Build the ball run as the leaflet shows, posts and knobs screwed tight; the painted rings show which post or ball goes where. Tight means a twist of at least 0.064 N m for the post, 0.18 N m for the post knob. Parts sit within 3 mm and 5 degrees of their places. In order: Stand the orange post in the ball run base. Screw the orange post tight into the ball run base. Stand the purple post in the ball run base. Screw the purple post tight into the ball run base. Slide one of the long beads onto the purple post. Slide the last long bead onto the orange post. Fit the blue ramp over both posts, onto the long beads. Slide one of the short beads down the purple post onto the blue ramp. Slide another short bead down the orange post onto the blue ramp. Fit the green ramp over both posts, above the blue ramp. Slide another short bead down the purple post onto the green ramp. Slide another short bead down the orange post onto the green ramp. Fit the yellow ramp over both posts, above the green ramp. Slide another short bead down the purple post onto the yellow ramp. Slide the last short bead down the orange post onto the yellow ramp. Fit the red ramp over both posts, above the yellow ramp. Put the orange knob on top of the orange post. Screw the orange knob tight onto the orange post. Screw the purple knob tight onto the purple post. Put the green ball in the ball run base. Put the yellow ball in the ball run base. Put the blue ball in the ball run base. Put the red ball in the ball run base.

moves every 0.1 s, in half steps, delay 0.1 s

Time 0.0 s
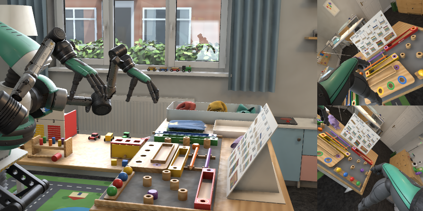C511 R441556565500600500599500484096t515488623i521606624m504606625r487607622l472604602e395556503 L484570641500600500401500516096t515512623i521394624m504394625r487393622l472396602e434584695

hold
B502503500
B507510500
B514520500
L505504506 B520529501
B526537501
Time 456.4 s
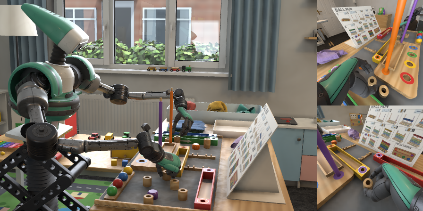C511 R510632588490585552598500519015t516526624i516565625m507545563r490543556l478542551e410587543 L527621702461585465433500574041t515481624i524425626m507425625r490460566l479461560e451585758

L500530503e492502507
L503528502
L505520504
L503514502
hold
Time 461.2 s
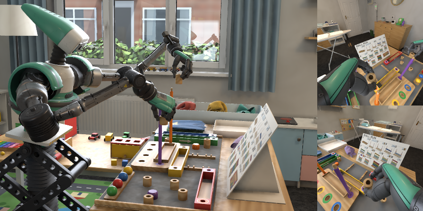C511 R506577589499585553600500503014t516526624i515566626m507545563r490543556l478542551e411570536 L525548683474585454413500549023t515473624i524436626m507434625r490458556l479459551e461561756

R500470503 L473500412
R503478502 L473502412500496500500
R503488502 L473502412500496500500
R504494501 L473502410497496500500
R504500501500502500500 L473500410497496500500
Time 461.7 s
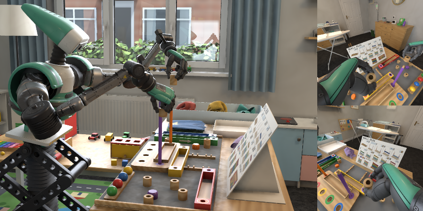C511 R506570589499585552600500502014t516526624i515566626m507545563r490543556l478542551e413568536 L517547659476585453411500545023t516473624i524436626m507434625r490458556l479459551e466560749

L473502410500496500500e527482448
L471502408500496500500e525478444
R502502501 L471502408500496500500
L473502410500496500500
L475512414
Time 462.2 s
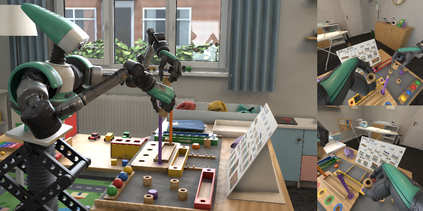C511 R506570589499585552600500501014t516526624i515566626m507545563r490543556l478542551e413567536 L508547632477585452409499542023t516473624i524436626m507434625r490458556l479459551e473557733

L478522419
L486526435
L492520457498498499500
L497514478
hold
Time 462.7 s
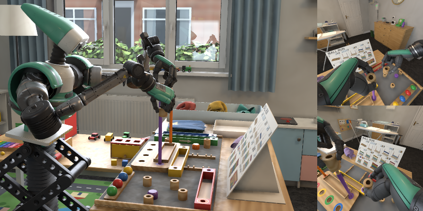C511 R506570589499585552600500501014t516526624i515566626m507545563r490543556l478542551e413567536 L504551617478585452409500541023t516473624i524436626m507434625r490458556l479459551e475557723

Rt499510498i501488497
hold
hold
R503502502
Rt501511497i502489497
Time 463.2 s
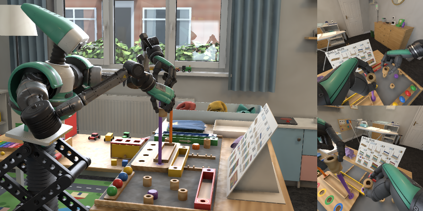C511 R506570589499585552600500501015t514525624i515565625m507545563r490543556l478542551e413567536 L504552616478585452409500541023t516473624i524436626m507434625r490458556l479459551e475557723

hold
hold
hold
hold
L500502503502500501500
L500504503503500502500
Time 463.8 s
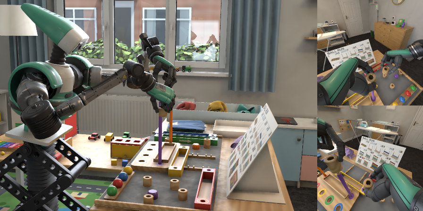C511 R506570589499585552600500501014t514526624i515565625m507545563r490543556l478542551e413567536 L504552616478585452409500541023t516473624i524436626m507434625r490458556l479459551e475557723

L502508501506500502500
L503512502509500502500
L502514501509500502500
Rt502511498 L503514502
L503514502
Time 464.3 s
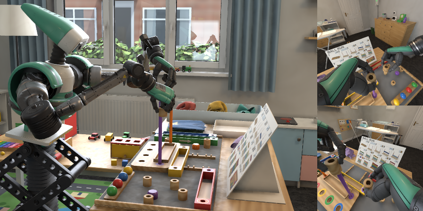C511 R506570589499585552600500501014t514526624i515565625m507545563r490543556l478542551e413567536 L504554616477587457409496541023t516473624i524436626m507434625r490458556l479459551e476556721

L503514502
L503514502
L503514502
L503514502
L503514502e502496494
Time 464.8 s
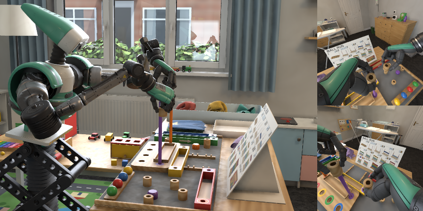C511 R506570589499585552600500501015t515526624i515565625m507545563r490543556l478542551e413567536 L504557616477588457409496541023t516473624i524436626m507434625r490458556l479459551e475557722

L503514502e502496494
L502514501e502498494
L502514501
L503514502
L503512502
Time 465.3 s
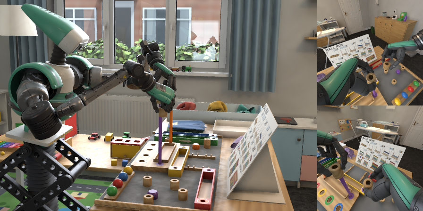C511 R506570589499585552600500501015t515526624i515565625m507545563r490543556l478542551e413568536 L504560616477587457409496541023t515473624i524436626m507434625r490458556l479459551e475558723

L503510502
hold
hold
hold
L500512503
L502522504
